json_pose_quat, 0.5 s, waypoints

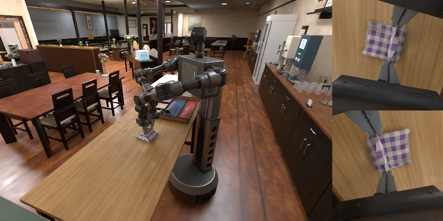R 433 -50 100, 6 4 -100, 60 -80 0, 2. L 518 14 103, -12 -9 -99, -59 80 0, 2. Base. Camera 841 1081 841, -38 -81 -45, -90 43 0
{"right": {"position": [0.433, -0.050, 0.100], "rotation": [0.010, -0.948, -0.315, -0.035], "gripper": 0.002}, "left": {"position": [0.518, 0.014, 0.103], "rotation": [0.070, 0.312, -0.947, 0.025], "gripper": 0.002}, "base": [0.000, 0.000, 0.000]}

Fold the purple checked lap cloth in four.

{"right": {"position": [0.458, -0.083, 0.073], "rotation": [0.009, -0.950, -0.311, -0.031], "gripper": 0.000}, "left": {"position": [0.543, -0.018, 0.076], "rotation": [0.066, 0.308, -0.949, 0.023], "gripper": 0.000}}
